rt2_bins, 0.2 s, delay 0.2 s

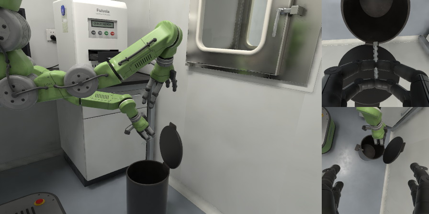R 563 -292 858, 22 37 -90, 94 17 30, 126, tips 18 -74 147, 18 74 147, -18 74 147, -18 -74 147. L 672 -83 554, 54 -5 -84, 10 100 0, 0, tips 19 8 130, 18 -6 131, -18 -6 131, -18 5 130. Camera 23 -946 1071, 61 73 -30, 77 -63 4

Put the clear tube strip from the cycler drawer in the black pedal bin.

0 128 128 123 128 128 128 0 128 128 128 128 128 128 128 128 128 128 128 128 128 128 123 128 128 128 255 128 128 128 128 128 128 128 128 128 128 128 128
